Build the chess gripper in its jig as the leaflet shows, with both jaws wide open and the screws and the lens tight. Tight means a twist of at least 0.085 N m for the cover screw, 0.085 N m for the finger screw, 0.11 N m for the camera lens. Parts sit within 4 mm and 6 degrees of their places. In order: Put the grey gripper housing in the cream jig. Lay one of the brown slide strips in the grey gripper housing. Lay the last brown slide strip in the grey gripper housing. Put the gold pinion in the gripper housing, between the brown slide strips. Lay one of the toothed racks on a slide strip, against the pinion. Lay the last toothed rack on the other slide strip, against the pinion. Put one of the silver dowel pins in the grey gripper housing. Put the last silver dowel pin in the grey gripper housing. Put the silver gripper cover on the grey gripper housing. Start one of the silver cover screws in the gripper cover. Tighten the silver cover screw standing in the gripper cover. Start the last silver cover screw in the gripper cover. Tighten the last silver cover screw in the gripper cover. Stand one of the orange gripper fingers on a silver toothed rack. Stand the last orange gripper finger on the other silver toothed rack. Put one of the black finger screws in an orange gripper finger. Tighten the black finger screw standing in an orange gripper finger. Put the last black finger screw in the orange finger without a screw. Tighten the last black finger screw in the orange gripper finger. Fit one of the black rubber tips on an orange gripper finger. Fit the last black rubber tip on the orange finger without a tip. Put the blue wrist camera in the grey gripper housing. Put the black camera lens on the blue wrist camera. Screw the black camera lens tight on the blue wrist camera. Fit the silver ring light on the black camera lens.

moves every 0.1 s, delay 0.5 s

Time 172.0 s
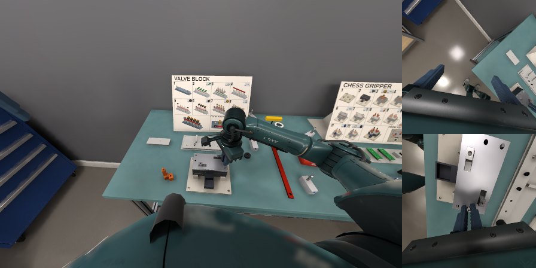C545 R523617325501600499462502592008e593576302 L382547303487596523587500549110e376500217 E490545

R501501499500443500500
R500501499500443500500
R500501499500443500500
R500501500500443500500
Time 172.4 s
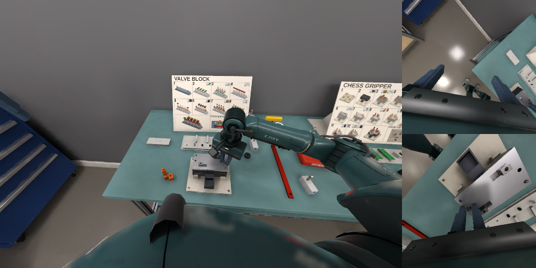C545 R524617324502600500409502542015e595572303 L382547303487596523587500549110e376500217 E490545

R501500500500443500500
R501500501500444500500
R500500501500444500500
R500500501500444500500
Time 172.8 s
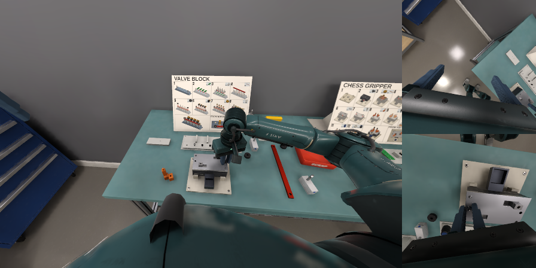C545 R525617325501600502408502460015e596568305 L382547303487596523587500549110e376500217 E490545

R500500500500443500500e502489503
R499500500500443500500
R499501501500443500500
R499501501500443500500
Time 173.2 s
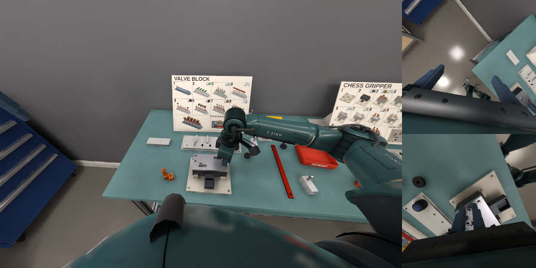C545 R526617327500600502469502405015e596564306 L382547303487596523587500549110e376500217 E490545

R500501500500444500500
R500501501500444500500
R500501501500445500500
R501501501500455500500
